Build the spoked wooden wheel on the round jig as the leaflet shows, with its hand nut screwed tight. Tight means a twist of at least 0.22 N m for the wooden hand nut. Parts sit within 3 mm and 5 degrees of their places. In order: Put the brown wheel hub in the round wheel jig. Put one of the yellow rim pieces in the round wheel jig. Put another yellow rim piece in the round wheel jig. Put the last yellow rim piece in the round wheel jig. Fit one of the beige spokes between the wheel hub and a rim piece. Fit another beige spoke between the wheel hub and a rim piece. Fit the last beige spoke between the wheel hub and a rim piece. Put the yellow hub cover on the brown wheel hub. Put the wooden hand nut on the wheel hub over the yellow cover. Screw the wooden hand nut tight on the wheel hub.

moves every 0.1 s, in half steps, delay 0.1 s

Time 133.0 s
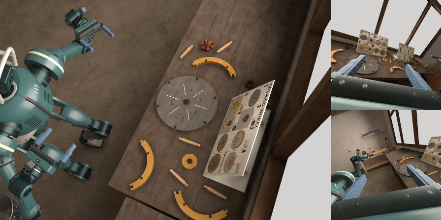C563 R372734341554506584583509446110e313799282 L398742455571507430432485429110e341808512

hold
B501502500
B505506499
B509511497
B514516496
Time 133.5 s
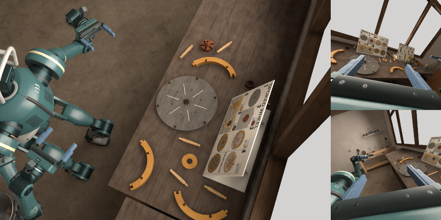C563 R374734342554506584583509445110e314799283 L400742456571507430431485429110e342808512

B518521495
B521526494
B524530493
B527533492
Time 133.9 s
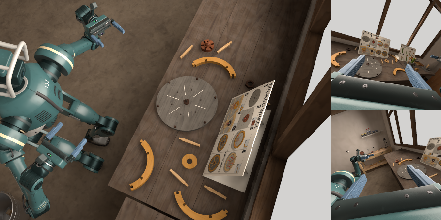C563 R384734347556506583582509444110e322799288 L412742460570507429430485430110e353808517

B529534492
B529535491
B529536491
B529535492
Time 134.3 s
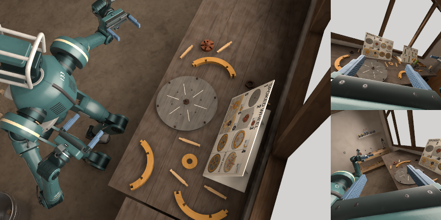C563 R400734355558506581581509442110e336799297 L430742467568507427428485432110e373808525

B528533492
B526531493
B523528493
B520524494
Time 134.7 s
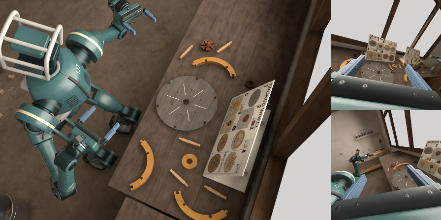C563 R415734361559506580580509440110e350799306 L448742473566507425427485434110e392808533

B516520495
B512515497
B508510498
hold
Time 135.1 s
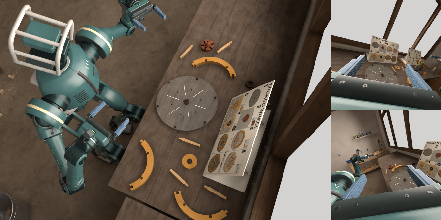C563 R423734365561506579579509439110e359799311 L458742477565507425426485435110e404808537

hold
hold
hold
hold
L512512504504500503485
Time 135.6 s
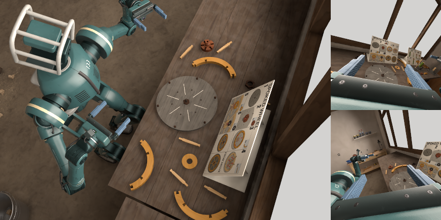C563 R423734365561506579579509439110e360799312 L458742477565507425426485435110e405808538

L525528508506500503500
L544548515511500506500
L561566522515500508500
L571576523519498509500
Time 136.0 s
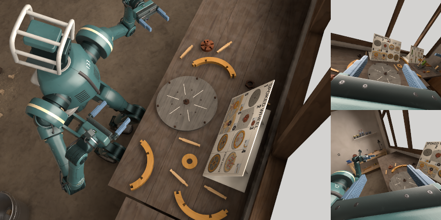C563 R423734365561506579579509439110e360799312 L463747478565512425426486434095e404810537

L573580525519498509500
L575582526521500511500
L575580528521500511500
L575580528519498511500
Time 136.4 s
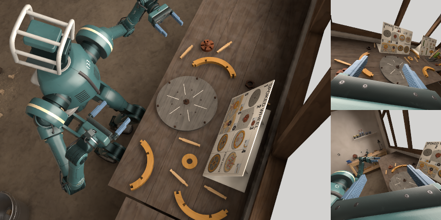C563 R423734365561506579579509439110e360799312 L479764484564527428427490432095e402810538

L575580528519498509500
L575580528521500509500
L575578528519500511500
L575578528519500511500
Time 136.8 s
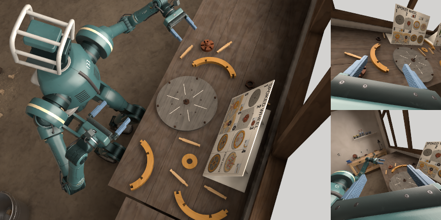C563 R423734365561506579579509439110e360799312 L496782490561542433428495431095e405805540

L573576527519500509500
L571574527519500509500
L565568526517500509500
L549550522513498506500
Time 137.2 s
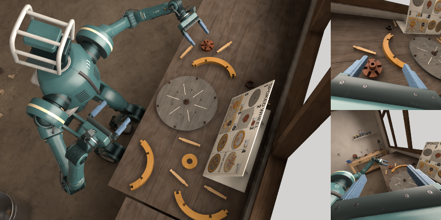C563 R423734365561506579579509439110e360799312 L512799495556556439427498432095e413797542

L532528513507498505500
L517512507
hold
hold
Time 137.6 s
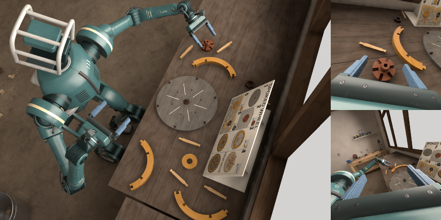C563 R423734365561506579579509439110e360799312 L520807498554562443427500431095e419794540

hold
hold
L501512496500500498500
L501526494
L501536494
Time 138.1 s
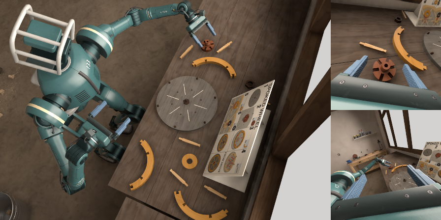C563 R423734365561506579579509439110e360799312 L520808498554561443427500431095e418794540

L500536498
L500530500
L500520500
L500512500
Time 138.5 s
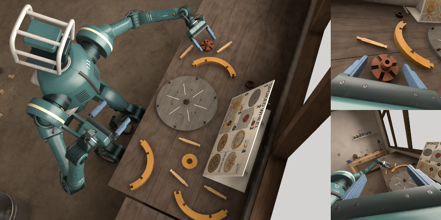C563 R423734365561506579579509439110e360799312 L520816497554561443427500431095e417797539

L500506500
hold
L500500500500500500460
L500500500500500500460
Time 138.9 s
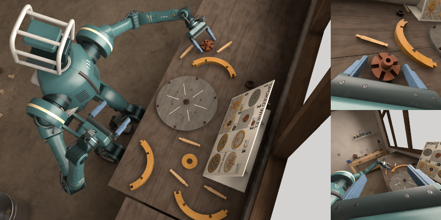C563 R423734365561506579579509439110e360799312 L520817497555561443427500431095e417798539

L500500500500500500460
L500500500500500500460
L500500500500500500460
L500500500500500500490
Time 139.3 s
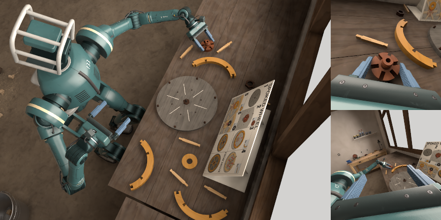C563 R423734365561506579579509439110e360799312 L520817497555561443427500431072e417798539

L500498500500500500490
L500488500500500500490
L500476500
L500462500
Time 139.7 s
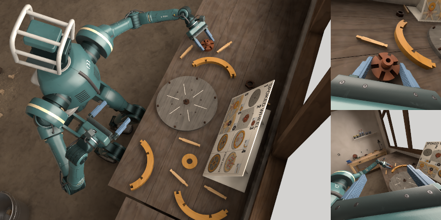C563 R423734365561506579579509439110e360799312 L520816497554561443427500431071e417798539

L500454500
L500464500
L500480500
L500492500
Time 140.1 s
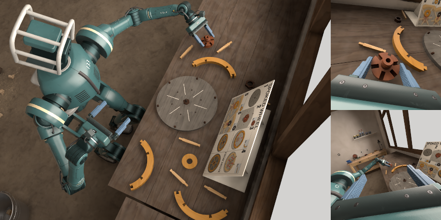C563 R423734365561506579579509439110e360799312 L520808497554561443427500431071e418794540

hold
hold
hold
L495498483500502500500
L487498464500506500500
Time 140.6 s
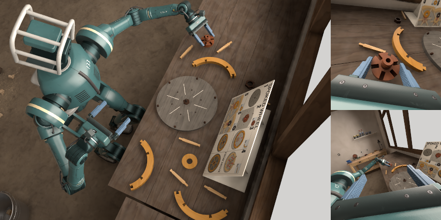C563 R423734365561506579579509439110e360799312 L520807497554561443427500431071e419793541

L477498438500510500500
L469498414500514500500
L463498401500516500500
L459498397500518500500e513516484
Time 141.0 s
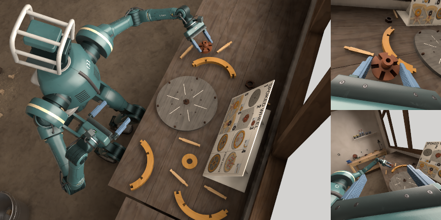C563 R423734365561506579579509439110e360799312 L515807484550561439423501436071e419794540

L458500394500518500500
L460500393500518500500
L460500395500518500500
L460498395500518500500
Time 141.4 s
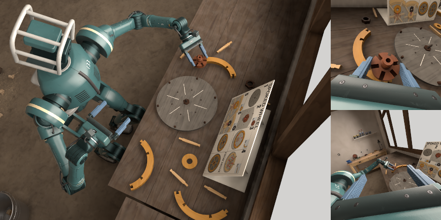C563 R423734365561506579579509439110e360799312 L506807461542562433415501447071e423797536

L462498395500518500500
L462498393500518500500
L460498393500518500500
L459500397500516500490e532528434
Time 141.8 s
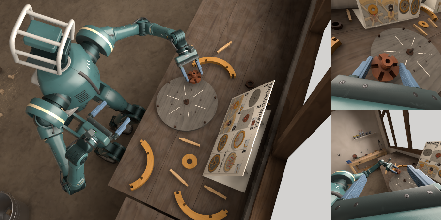C563 R423734365561506579579509439110e360799312 L497806438533562429409501459070e430801526

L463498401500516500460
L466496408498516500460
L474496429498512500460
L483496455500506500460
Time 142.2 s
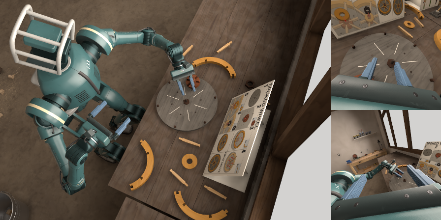C563 R423734365561506579579509439110e360799312 L489806416524562425404501471043e437806512

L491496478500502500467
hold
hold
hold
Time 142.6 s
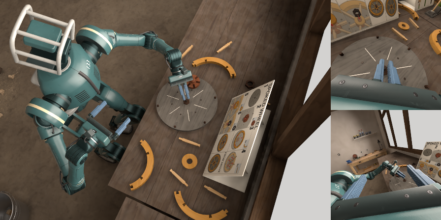C563 R423734365561506579579509439110e360799312 L487805410522562424404501473007e439807507

L506498515502506502540
L511496534504512503540
L519494560508518501540
L524494579512524502540
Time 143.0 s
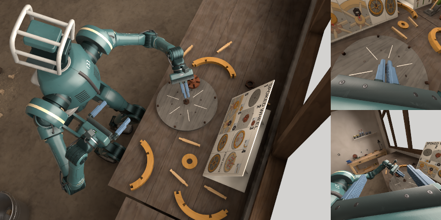C563 R423734365561506579579509439110e360799312 L488805414518563424403500478010e439805509

L527490587512528502540
L525488585512528502540
L520488566508522501540
L514492543506514501540
